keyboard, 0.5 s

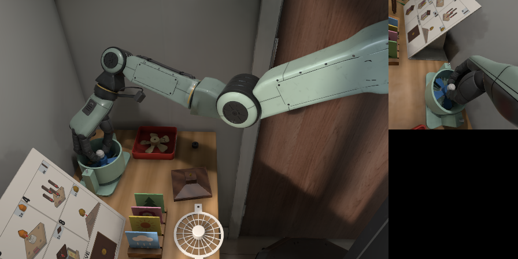R -274 584 584, 0 100 0, -71 0 -70, 15, tips 20 38 148, 31 73 150, 8 72 150, -13 49 72. Base. Camera 1426, 0 65 76, 100 0 0

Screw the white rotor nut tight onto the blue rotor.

> f4 w1 x15
